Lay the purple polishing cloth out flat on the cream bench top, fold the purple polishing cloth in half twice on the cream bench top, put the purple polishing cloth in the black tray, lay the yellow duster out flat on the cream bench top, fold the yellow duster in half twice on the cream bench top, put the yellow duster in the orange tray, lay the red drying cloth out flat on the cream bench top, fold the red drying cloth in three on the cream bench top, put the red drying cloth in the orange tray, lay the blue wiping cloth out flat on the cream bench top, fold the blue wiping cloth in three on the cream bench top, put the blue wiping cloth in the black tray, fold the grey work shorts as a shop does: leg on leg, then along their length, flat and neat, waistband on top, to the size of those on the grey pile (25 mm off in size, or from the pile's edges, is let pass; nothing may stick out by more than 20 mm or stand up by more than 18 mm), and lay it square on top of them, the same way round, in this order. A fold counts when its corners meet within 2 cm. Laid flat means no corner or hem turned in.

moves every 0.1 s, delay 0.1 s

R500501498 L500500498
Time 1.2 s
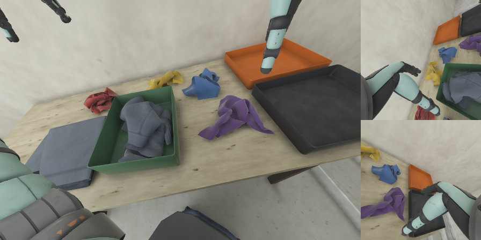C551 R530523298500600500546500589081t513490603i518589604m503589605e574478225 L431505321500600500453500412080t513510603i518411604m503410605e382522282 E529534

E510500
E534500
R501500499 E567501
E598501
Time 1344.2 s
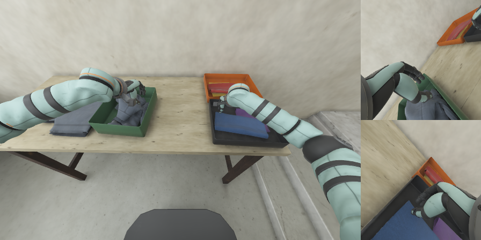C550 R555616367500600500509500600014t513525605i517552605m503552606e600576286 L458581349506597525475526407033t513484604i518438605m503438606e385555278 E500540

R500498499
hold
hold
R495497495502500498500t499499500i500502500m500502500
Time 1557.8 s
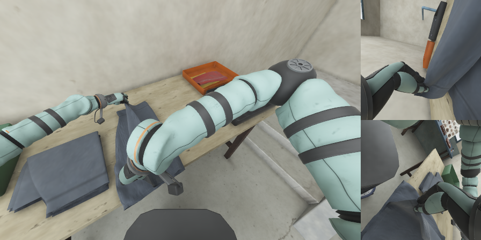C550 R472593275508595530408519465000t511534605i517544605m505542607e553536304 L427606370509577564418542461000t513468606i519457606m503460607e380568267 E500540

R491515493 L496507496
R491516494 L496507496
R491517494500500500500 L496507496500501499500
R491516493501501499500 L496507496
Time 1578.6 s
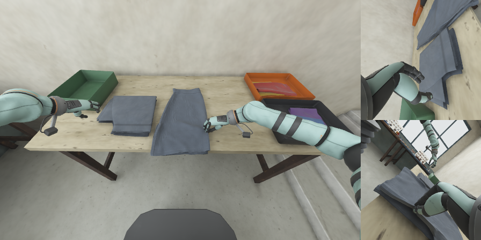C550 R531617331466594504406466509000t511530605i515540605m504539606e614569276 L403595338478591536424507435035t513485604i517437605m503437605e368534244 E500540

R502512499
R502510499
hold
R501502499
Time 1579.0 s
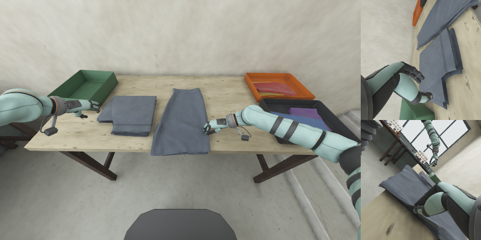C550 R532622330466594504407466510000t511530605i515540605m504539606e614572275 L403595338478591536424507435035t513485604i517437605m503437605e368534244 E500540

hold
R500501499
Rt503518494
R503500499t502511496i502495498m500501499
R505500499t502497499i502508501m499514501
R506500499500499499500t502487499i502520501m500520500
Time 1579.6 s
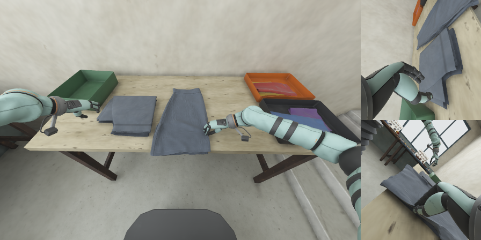C550 R532622330466594504407466510000t511530605i515540605m504540606e614572275 L403595338478591536424507435035t513485604i517437605m503437605e368534244 E500540

R507500499t501486499i502523500m500516499
R507500499500500500500m500511499
R506501499t500495500i501508499
Rt500499500i500502500
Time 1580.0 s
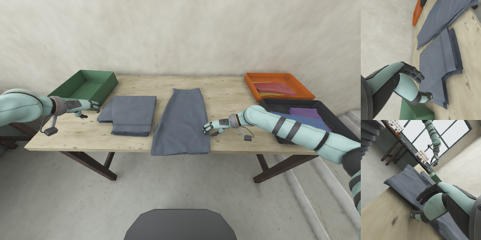C550 R535622330467594503406466509030t512517604i518560605m503559605e615572274 L403595338478591536424507435035t513485604i517437605m503437605e368534244 E500540

hold
R500500499
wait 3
R503496499
R505490498500501500500
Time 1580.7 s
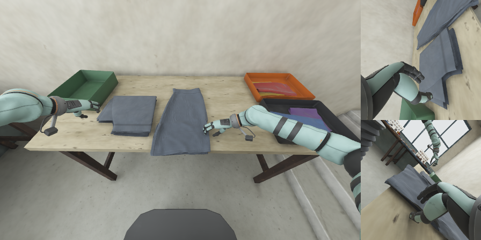C550 R536622330466594503406466509034t513516604i518563605m503562605e615572273 L403595338478591536424507435035t513485604i517437605m503437605e368534244 E500540

R509485496500504500500
R513482493500508500500
R515481491500511500500e518476483
R515481490500513500500
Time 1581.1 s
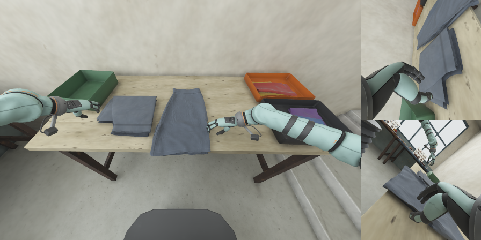C550 R540616329467594506407467515034t513516604i518563605m503562605e620567269 L403595338478591536424507435035t513485604i517437605m503437605e368534244 E500540

R515482490500513501500
R514484491500512501500
R512487493500510500500
R509490495500507500500
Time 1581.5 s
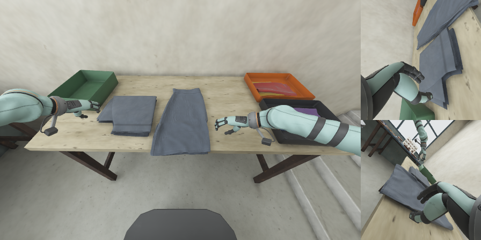C550 R546607325468594512412466533034t513516604i518563605m503562605e627556261 L403595338478591536424507435035t513485604i517437605m503437605e368534244 E500540

hold
R501499499
hold
hold
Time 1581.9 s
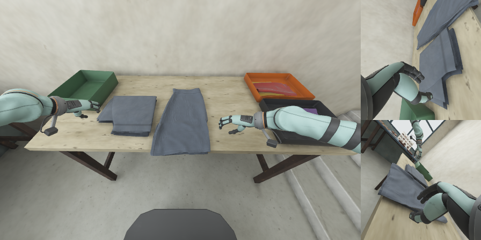C550 R549605324469594514414466539034t513516604i518563605m503562605e629552258 L403595338478591536424507435035t513485604i517437605m503437605e368534244 E500540

R499502496501502501500t500497500i500503500m500503500 L506502494500500497500t500503500i500497500m500497500
R498504493502505503500t500492500i500508500m500509500 L514503489500499493500t500508500i500491500m500491500
R496505491503507504500t500487500i500513500m500514500 L521505484500498490500t500514500i500486500m500486500
R495506489504508505500t500483500i500516500m500516500 L527507480499498487500t500517500i500484500m500484500
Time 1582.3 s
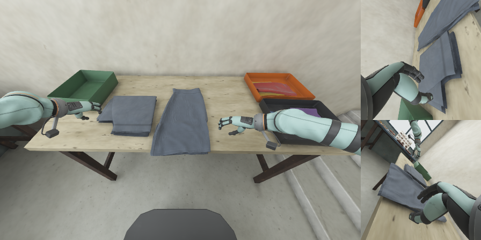C550 R548605323468593517416464541040t512513604i518566605m503566605e629551257 L406595336482592536425511435042t513488604i517433605m503433605e368534243 E500540

R494507487504509506500t500484500i500515500m500515500 L529508479499498485500t500515500i500486500m500486500
R493507487504509506500 L528508480499498486500t500509500i500492500
R492506486504509506500 L528508479499498486500
R493506486504509506500 L529509478500498485500
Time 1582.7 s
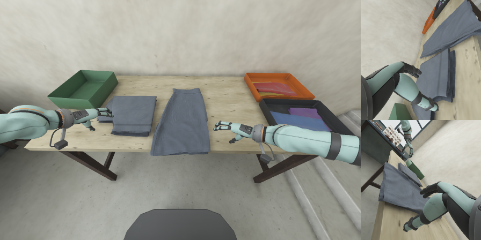C550 R545608319463589526426455550078t512494605i518585605m503584605e630547256 L419598327500594534431525432078t512506604i518415605m503415606e368533241 E500540

R494507487504509505500e499498504 L530508478499498485500
R494507486504509505500 L531508478499498486500
R493508487504509505500 L531511479502497487500
R492510488505509505500 L529515481505496489500
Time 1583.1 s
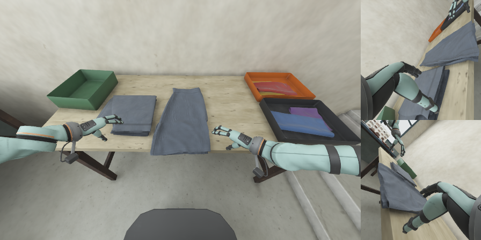C550 R542609313460584537438445556080t512493604i518585605m503585605e629545257 L433601318519592534440538429080t512507604i518415605m503414606e366539237 E500540

R492512489506509505500 L526518482508495491500
R492512490506509504500 L526520483510495492500
R491512490506509504500 L527520483510495493500
R491513490506509504500 L528519482510494494500
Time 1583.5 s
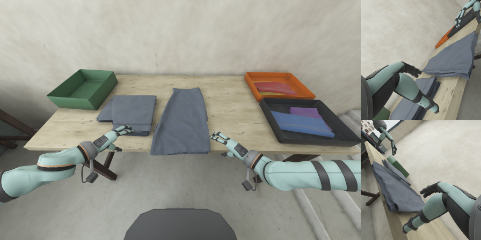C550 R539614308460577549450437559080t512493604i518585605m503585605e628554260 L445608311530584545452554431080t513507604i518415605m503414606e367570227 E500540

R491514491505509504500 L529520483510494494500
R490513491506509504500 L529520483510495494500
R489513490506509504500 L529521484510495494500
R490514491506509504500 L529521486510495494500
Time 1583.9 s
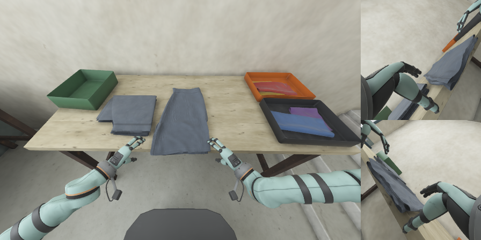C550 R535619305463570561462429559080t512493604i518585605m503585605e624570261 L458616304532573560463568437080t513507604i518415605m503414606e383599211 E500540

R490517502504506503500 L526521498507496495500
R489518514502503501500 L522521510503498497500
R491516518 L516518515
R493513514500500500500 L509512513
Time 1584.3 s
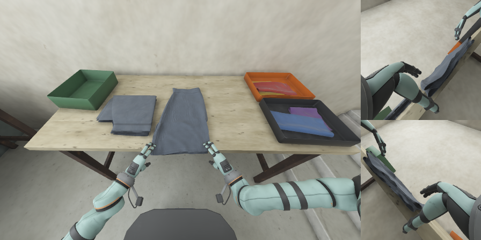C550 R530625307467565569471424558080t512493604i518585605m503585605e618583262 L469624304533564569472577442080t513507604i518415605m503414606e406615200 E500540

R496507506 L504506507
R499503501
Re499496503 L500502499
hold
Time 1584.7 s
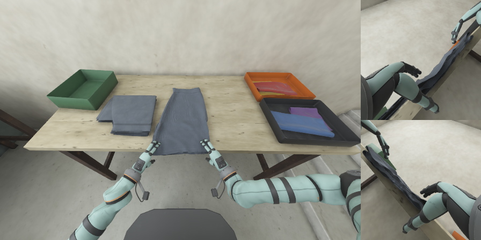C550 R528628310467565569471424558080t512493604i518585605m503585605e616585264 L472627307533564569472577442080t513507604i518415605m503414606e409617203 E500540

hold
R500502499
hold
L499502500
hold
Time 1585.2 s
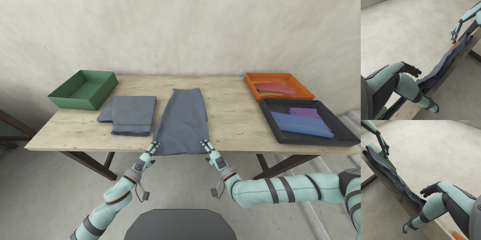C550 R528629311467565569471424558080t512493604i518585605m503585605e615585265 L472628308533564569472577442080t513507604i518415605m503414606e410617204 E500540

hold
L500502499
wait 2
R499505500 L499506501
R498508501500499500500 L499509503
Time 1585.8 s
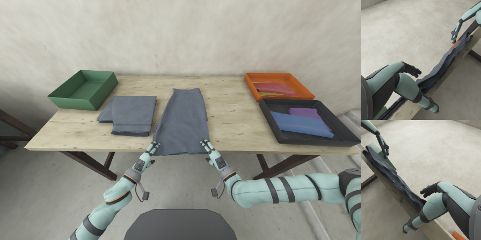C550 R528629311467565569471424558080t512493604i518585605m503585605e615585265 L472628308533564569472577442080t513507604i518415605m503414606e410617204 E500540

R498509500 L499510503501500501500
R499509500 L499510503
R500509500 L500509501500500500500
R500508500 L500507500
